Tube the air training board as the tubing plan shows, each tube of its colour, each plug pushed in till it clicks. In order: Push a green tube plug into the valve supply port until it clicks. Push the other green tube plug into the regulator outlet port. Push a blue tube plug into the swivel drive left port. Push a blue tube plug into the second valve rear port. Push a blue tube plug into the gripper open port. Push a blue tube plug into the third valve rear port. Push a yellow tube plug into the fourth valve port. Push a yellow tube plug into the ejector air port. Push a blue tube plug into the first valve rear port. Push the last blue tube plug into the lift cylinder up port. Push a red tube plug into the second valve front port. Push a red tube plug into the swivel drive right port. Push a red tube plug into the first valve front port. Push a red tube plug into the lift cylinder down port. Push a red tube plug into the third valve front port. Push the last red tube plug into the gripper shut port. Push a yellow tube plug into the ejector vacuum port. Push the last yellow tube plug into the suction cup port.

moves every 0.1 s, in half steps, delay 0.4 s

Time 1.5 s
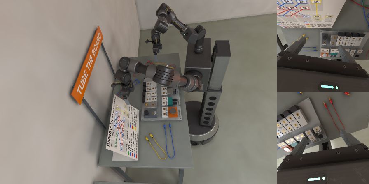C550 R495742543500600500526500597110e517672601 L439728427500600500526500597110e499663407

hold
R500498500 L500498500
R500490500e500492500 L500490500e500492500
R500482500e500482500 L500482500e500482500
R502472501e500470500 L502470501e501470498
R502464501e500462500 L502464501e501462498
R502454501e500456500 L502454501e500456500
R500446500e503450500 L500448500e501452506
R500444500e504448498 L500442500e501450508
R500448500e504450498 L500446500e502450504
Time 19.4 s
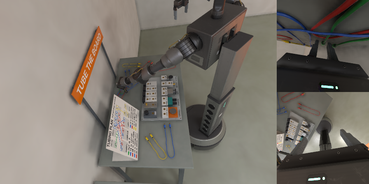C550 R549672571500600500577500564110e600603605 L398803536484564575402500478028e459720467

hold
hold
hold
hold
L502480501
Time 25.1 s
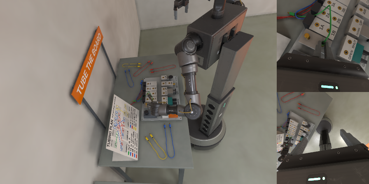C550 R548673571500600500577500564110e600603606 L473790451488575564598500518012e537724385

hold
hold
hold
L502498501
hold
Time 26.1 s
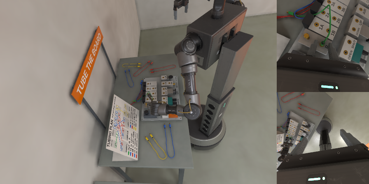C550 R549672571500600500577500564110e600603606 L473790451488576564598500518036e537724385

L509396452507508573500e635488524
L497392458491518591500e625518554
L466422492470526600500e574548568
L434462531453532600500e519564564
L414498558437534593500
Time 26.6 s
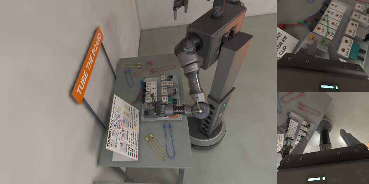C550 R548672571500600500577500564110e600603606 L475776444470564571595521521036e558718384

L409518564425534583500
L413526565415532573500e451564551
L419524564406530565500e444564558
L421526565399530554500e436570575
L421528565399530541500e428574596
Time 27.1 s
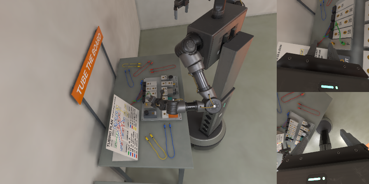C550 R549672571500600500577500564110e600603606 L462764448441550564550584480036e563733398

L419534564405528523500e415570603
L420540563414522511500e408556596
L431548551428514499500e424540581
L458562533448502489500e451526565
L481570518465494484500e454508528
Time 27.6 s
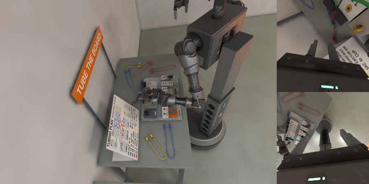C550 R549672571500600500577500564110e600603606 L442770463429560537497550414036e546749418

L497570510478490483500e445492483
L503562502484488488500e438482459
L502550497492490491500e453482462
L501536498e471486476
L501518498498498499500e485492486
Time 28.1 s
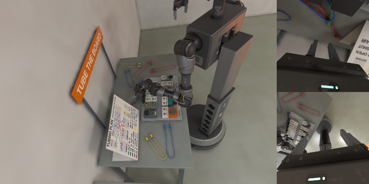C550 R549672571500600500576500564110e600603606 L430784473434575510492505400036e531754428

hold
L502500501
hold
hold
hold
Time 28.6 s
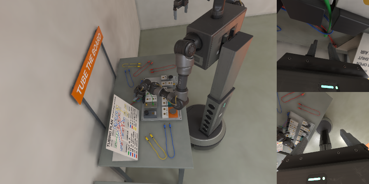C550 R548672571500600500577500564110e600603606 L430794473438578502497500400036e524751423

hold
L500500500
L500500500
hold
hold
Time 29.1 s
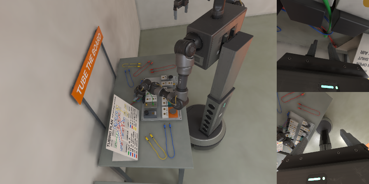C550 R548672571500600500577500564110e600603606 L430794473438578502497500400036e524751423

L501518496502500501493
L502536494500498503500
L503544492
L504534495499500504500
L502520497
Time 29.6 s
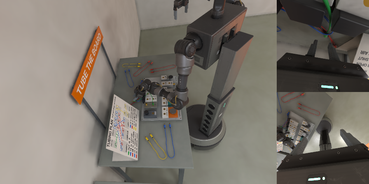C550 R549672571500600500577500564110e600603606 L430794473438578502497500400036e524751423

L501508498
L501508498500500500500
L501506498
hold
hold
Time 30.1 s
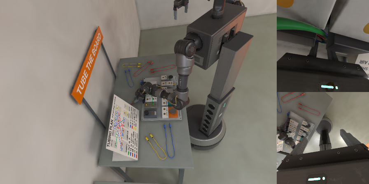C550 R549672571500600500577500564110e600603606 L431801472436577502498500400029e525751423

hold
L501504498500500503471
hold
hold
hold
hold
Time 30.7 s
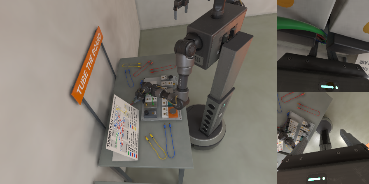C550 R549672571500600500577500564110e600603606 L431801472437577502498500400029e525751423

hold
hold
hold
hold
hold
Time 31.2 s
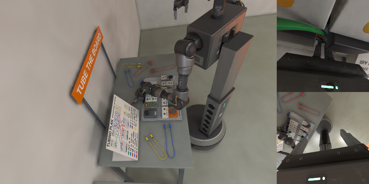C550 R549672571500600500577500564110e600603606 L431801472437577502498500400012e525751423

L501490498502502504500
L501474498506504505500e516498492
L498444499520506510500e537498488
L498422499536508512500
L505404496560498510500
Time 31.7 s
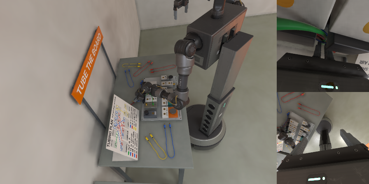C550 R549672571500600500577500564110e600603606 L431801472437577502498500400012e525751423

L513398492580486503500
L528414479591470489500
L542434461595460474500
L553458447594452458500
L559478439591452446500
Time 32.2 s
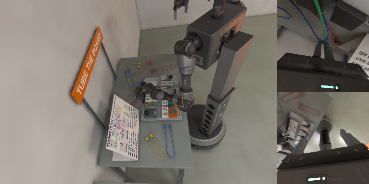C550 R549672571500600500577500564110e600603606 L432782471430566528498537407012e535749416

L561490436587450438500
L561494436582450431500
L565494431578446426500
L567492425573446423500
L576490419564448418500
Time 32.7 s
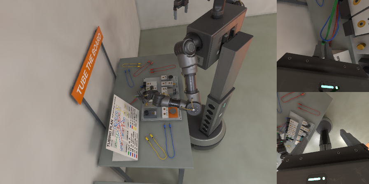C550 R549672571500600500577500564110e600603606 L444772459437559550548580465012e545738400

L586490409554452415500
L586504412535462424500e525434454
L575528421516478442500e513468480
L550552447502492461500e495496496
L522568474497500478500
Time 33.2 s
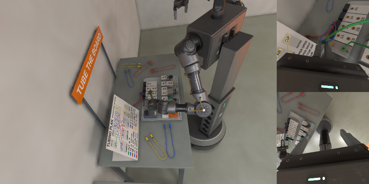C550 R548672571500600500577500564110e600603606 L461770440454564561589531535012e554722385

L504566495494504488500
L499554502
L500534500
L500516500
hold
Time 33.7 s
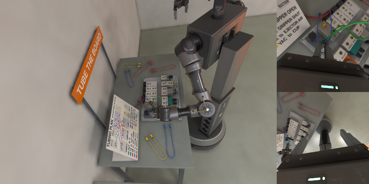C550 R549672571500600500577500564110e600603606 L472782428470573561590500544012e552720384

hold
hold
L500502500
hold
L500504503
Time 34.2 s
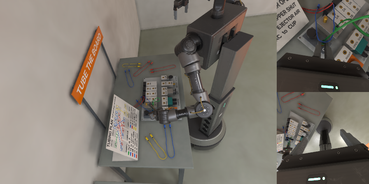C550 R549672571500600500577500564110e600603606 L472786428471574560590500544012e551721385

L502506504
L500510503
L500510500
L500512500
L500512500
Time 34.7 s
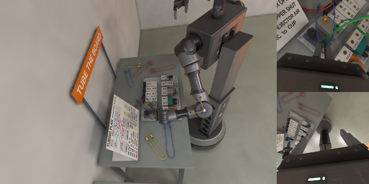C550 R549672571500600500577500564110e600603606 L472787429471574560590500544012e551722385

L500512500
L500512500
L499514502
L500518503
L502520501
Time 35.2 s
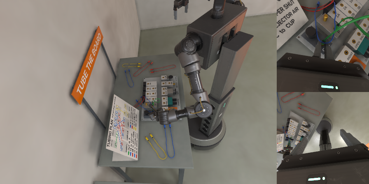C550 R549672571500600500577500564110e600603606 L472789429471574560590500544012e551723386

L502522501
L502522501
hold
L502522501
hold
